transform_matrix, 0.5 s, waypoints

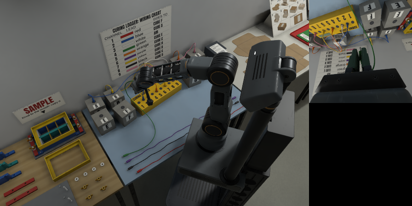R 472 -68 321, 41 -29 -87, 57 82 0, 10. Base. Camera 79 667 1242, 24 -57 -78, -94 -34 -4
matrix: -0.709 0.575 0.409 0.472 0.498 0.818 -0.287 -0.068 -0.499 0.000 -0.866 0.321; gripper: 0.010
base: 0.000 0.000 0.000

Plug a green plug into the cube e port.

matrix: -0.717 0.561 0.413 0.624 0.486 0.828 -0.279 0.030 -0.499 0.001 -0.867 0.258; gripper: 0.000
